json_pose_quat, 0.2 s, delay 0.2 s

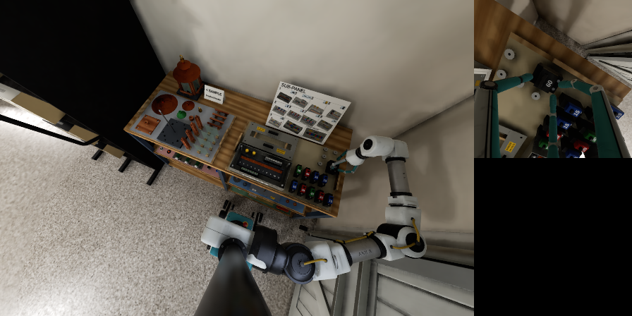R 578 -430 94, 0 0 -100, -100 3 0, 51, tips 0 -56 200, 17 10 199, -17 10 200. Base. Camera 92 10 986, 35 14 -93, 36 -93 -1
{"arm": {"position": [0.578, -0.430, 0.094], "rotation": [0.001, -0.696, 0.718, 0.000], "gripper": 0.051, "thumb": [0.000, -0.056, 0.200], "index": [0.017, 0.010, 0.199], "middle": [-0.017, 0.010, 0.200]}, "base": [0.000, 0.000, 0.000]}

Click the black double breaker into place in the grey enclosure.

{"arm": {"position": [0.578, -0.429, 0.072], "rotation": [0.000, -0.696, 0.718, -0.001], "gripper": 0.050, "thumb": [0.000, -0.055, 0.200]}}
